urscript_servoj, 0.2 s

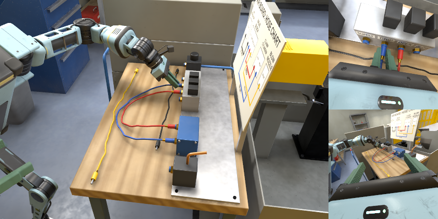R joints 72 28 -6 125 -84 69 -20, 469 -106 259, 22 97 -7, 97 -22 7, 110. L joints 94 86 -60 99 -117 54 37, 571 585 58, 64 20 -74, 29 -96 -1, 14. Torso joints 293. Base. Camera 920 -320 700, -32 71 -63, 91 41 1
servoj([1.2633, 0.4819, -0.1068, 2.1819, -1.4686, 1.2118, -0.3520]) # right
rq_move(0) # right
servoj([1.6338, 1.4986, -1.0533, 1.7283, -2.0353, 0.9405, 0.6529]) # left
rq_move(224) # left
set_torso([0.293])
set_base([0.000, 0.000, 0.0000])

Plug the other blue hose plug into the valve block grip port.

servoj([1.2654, 0.4796, -0.1110, 2.1749, -1.4704, 1.2119, -0.3555]) # right
servoj([1.6383, 1.4748, -1.0489, 1.6930, -2.0357, 0.9342, 0.6360]) # left
rq_move(255) # left
